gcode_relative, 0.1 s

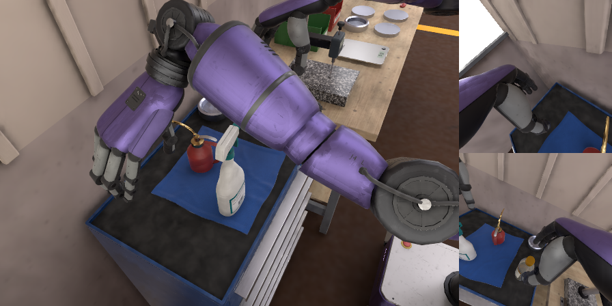R 915 113 247, 0 26 -97, 100 0 0, 111, tips 26 13 218, 37 150 220, 7 151 219, -22 152 213, -48 155 191. L 1053 551 224, 8 -3 -100, -34 -94 0, 118, tips 27 -10 218, 37 -154 220, 7 -154 219, -22 -154 213, -48 -157 191. Camera 603 855 784, 37 -56 -74, -87 -49 -6

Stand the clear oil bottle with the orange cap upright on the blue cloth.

T1 G91 G1 X0.1 Y0.9 Z-7.4 A0.0 B0.0 C0.0 S111.7
